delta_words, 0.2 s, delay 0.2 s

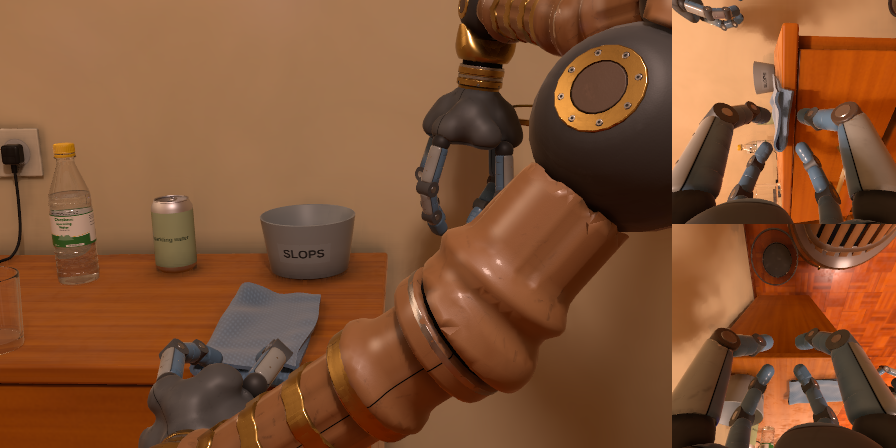R 159 258 1035, -14 99 1, -76 -10 -64, 50, tips 0 -35 179, 35 0 179, 0 35 179, -35 0 179. L -115 365 762, 9 11 99, 70 70 -14, 59, tips 0 39 179, 39 0 178, 0 -39 179, -40 0 179. Camera 369, -1 24 97, 100 3 0

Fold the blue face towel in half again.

R down 1 tipaway 0 open 1t500500500i500500500m500500500r500500500 L down 1 away 7t500500500i500500500m500500500r501500500
